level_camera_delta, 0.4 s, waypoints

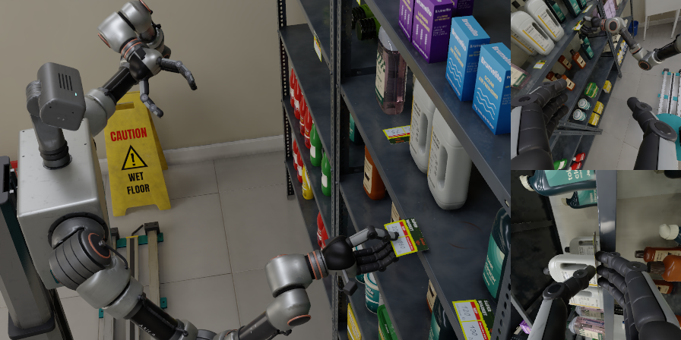R 219 1008 1069, 96 -21 17, 21 98 3, 0, tips 0 -9 144, 23 8 147, 0 8 146, -23 8 147. L -259 892 1508, 64 53 -55, -77 45 -46, 91, tips 0 58 146, 23 -51 147, 0 -51 147, -23 -51 147. Base. Camera 2306, -4 60 80, 100 6 0

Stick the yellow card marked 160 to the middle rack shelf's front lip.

R482515527505498466500t500503499i500500500m500496499r500500500 L585517452509503485472t500487500i500518500m500518500r500518500 B500500500
